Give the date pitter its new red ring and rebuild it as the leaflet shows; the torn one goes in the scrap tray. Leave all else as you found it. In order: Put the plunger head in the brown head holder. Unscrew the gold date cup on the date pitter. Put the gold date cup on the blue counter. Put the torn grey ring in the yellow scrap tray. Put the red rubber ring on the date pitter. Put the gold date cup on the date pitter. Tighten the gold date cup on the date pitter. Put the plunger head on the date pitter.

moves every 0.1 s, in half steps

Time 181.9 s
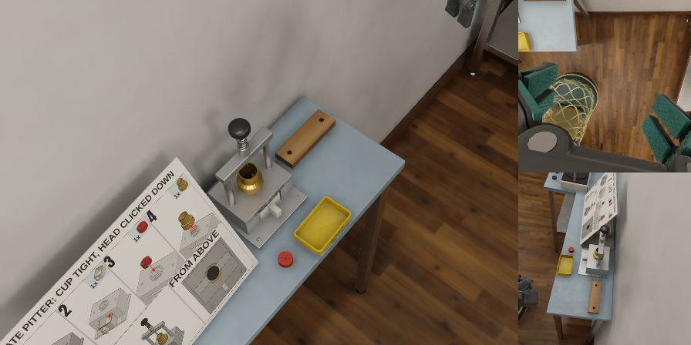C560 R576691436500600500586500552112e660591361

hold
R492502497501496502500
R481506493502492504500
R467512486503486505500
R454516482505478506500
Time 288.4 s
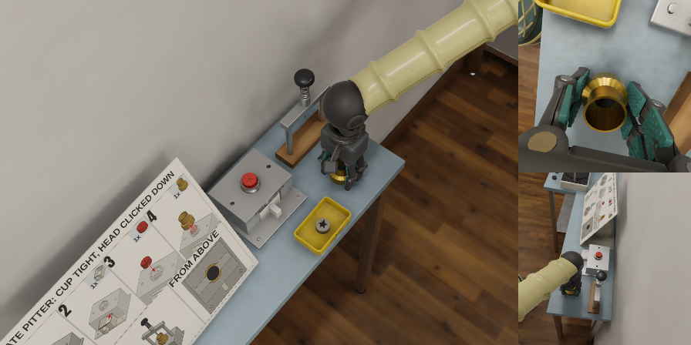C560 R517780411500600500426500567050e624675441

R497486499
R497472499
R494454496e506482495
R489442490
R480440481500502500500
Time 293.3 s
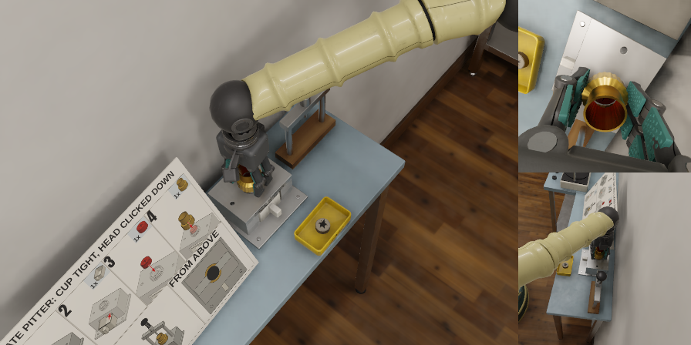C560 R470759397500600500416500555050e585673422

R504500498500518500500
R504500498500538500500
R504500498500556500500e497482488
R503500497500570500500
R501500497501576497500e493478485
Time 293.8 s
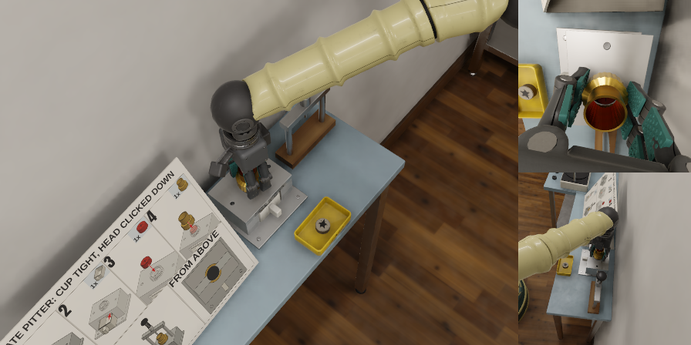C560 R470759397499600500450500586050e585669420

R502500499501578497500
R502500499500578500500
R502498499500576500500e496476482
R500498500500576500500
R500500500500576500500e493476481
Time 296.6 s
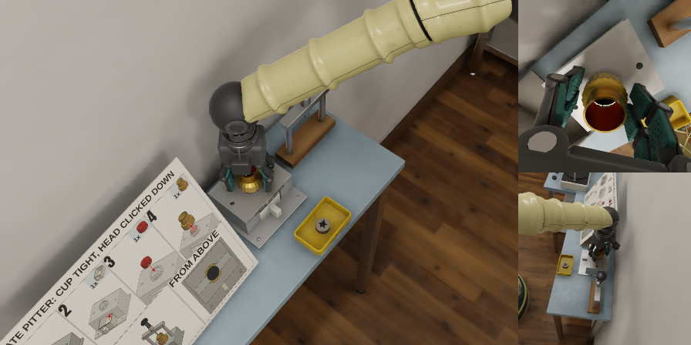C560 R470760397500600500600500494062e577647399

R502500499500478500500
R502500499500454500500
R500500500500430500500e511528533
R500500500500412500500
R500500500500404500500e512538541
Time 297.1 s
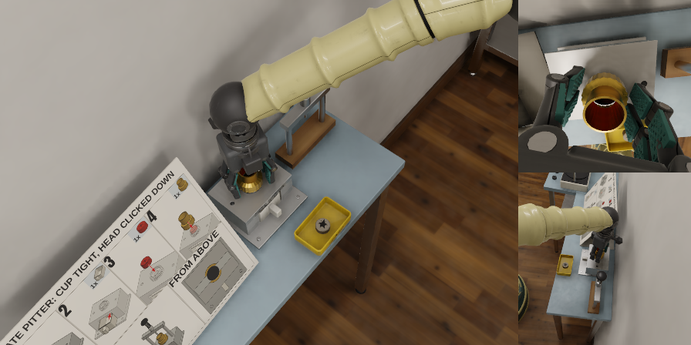C560 R470760397500600500586500551062e580652405

R501500497499402498500
R500500500500404500500e509538533
R500502500500404500500
R501502502500404500500e510536531
R500500500500402500500
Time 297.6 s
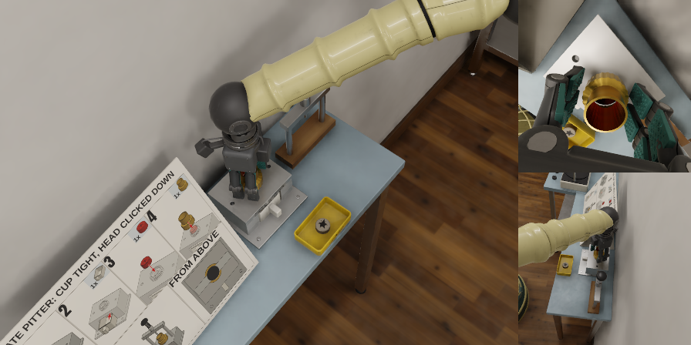C560 R470760397500600500512500599062e582662414

R500500500500404500500e507536525
R500500500500404500500
R500502500500404500500e506534522
R499502498500404500500
R499502498500418500500e505528515
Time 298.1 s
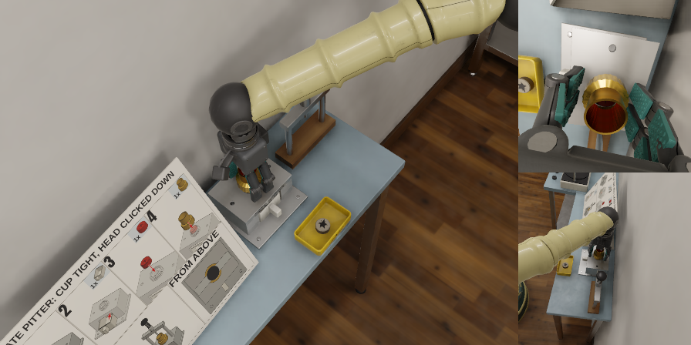C560 R470760397500600500429500571062e584671420

R502500499500440500500
R502498499500466500500
hold
hold
hold
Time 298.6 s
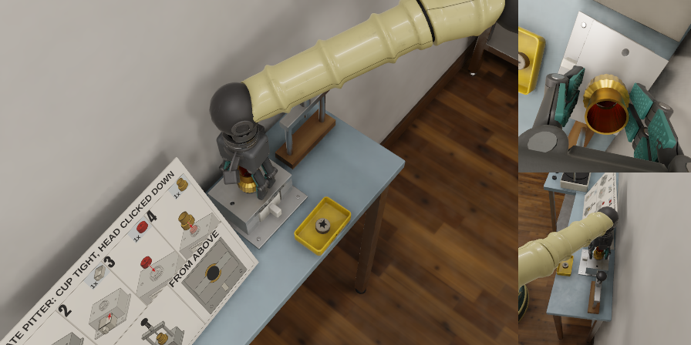C560 R470760397500600500416500554062e585674422

R499500503500500500481
hold
hold
R501500497500504500500
R502500499500526500500e499496498
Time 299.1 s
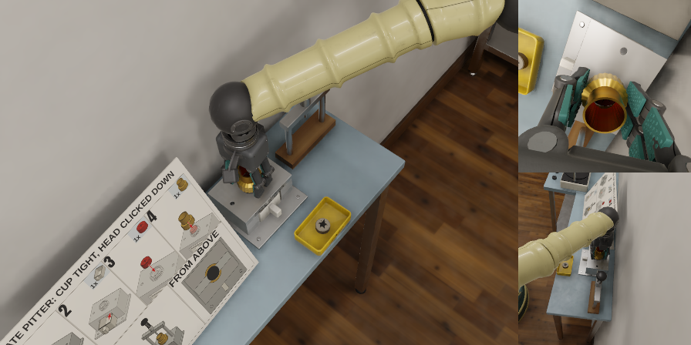C560 R470760397500600500418500557050e585674422

R500500500500550500500
R500500500500574500500e497478488
R500500500500590500500
R500500500500596500500e493470481
R500498500502598499500
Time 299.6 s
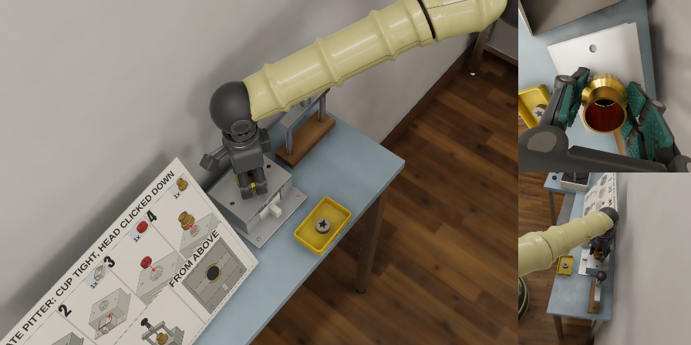C560 R470760397500600500480500598050e584668418

R500498500502596499500e492468477
R500498500500598500500
R501500502500598500500e492466473
R501500502500598500500
R501500502502598499500e490466469
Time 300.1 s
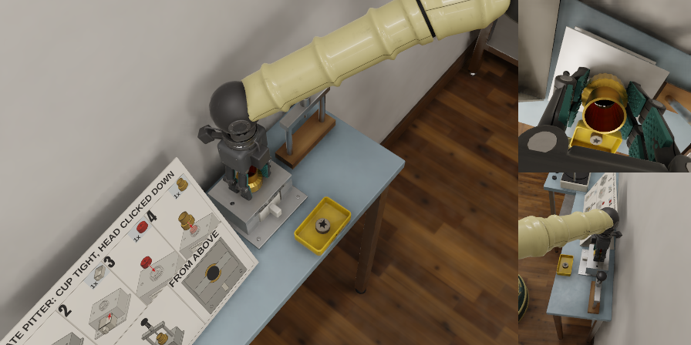C560 R470760397500600499566500575050e581659411

R501500502502598499504
R501500502502598499500
R500500500502594499500e486466460
R500498500502578499500
R500498500499556498500
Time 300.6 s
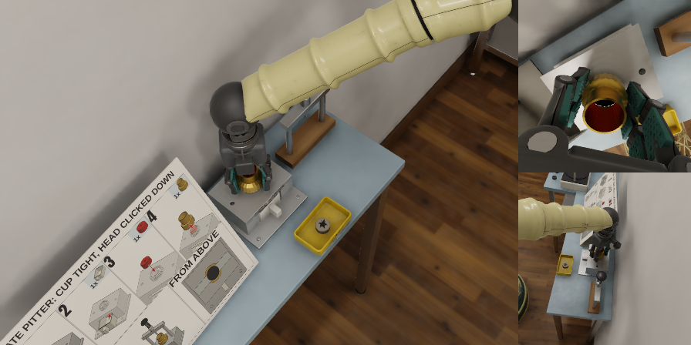C560 R470760397500600500600500508050e578650402

R500498500499528498500
R500498500502510499500
hold
hold
hold
hold
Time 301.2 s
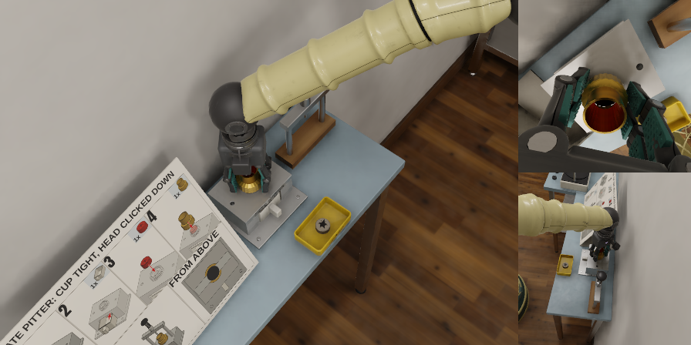C560 R470760397500600500600500495050e577648400

R500498500500498500514
R500498500500498500512
R502498499500500500500
hold
R500500500500488500500
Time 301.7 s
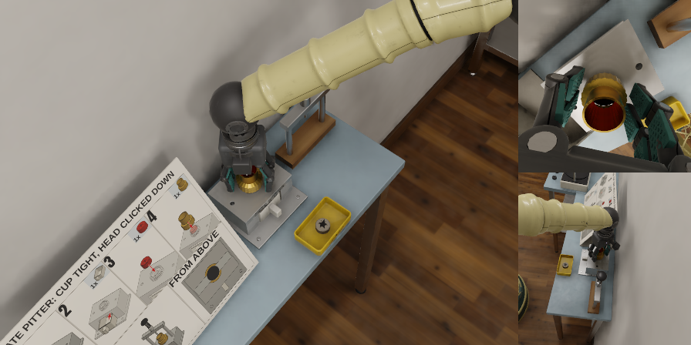C560 R470760397500600500600500496062e578648400

R500502500500464500500e506518522
R500502500500438500500
R501502502500416500500
R498500501500406500500e510536537
R500500500500404500500
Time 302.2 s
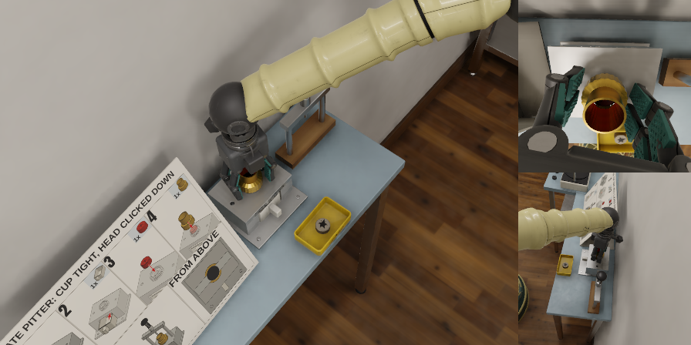C560 R470760397500600500579500561062e580655407

R500500500500404500500e510538535
R501500497500404500500
R500500500500404500500e509538529
R498500501500402500500
R500502500500402500500e505538526
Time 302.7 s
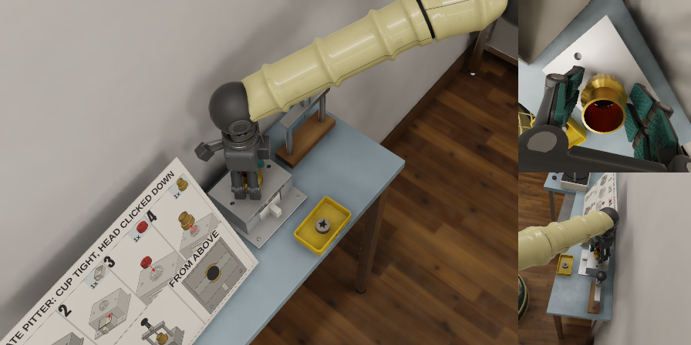C560 R470760397500600500499500600062e583664416

R500500500500404500500
R500502500500402500500e506534522
R499500498500402500500
R500500500500414500500e506528517
R502500499500434500500
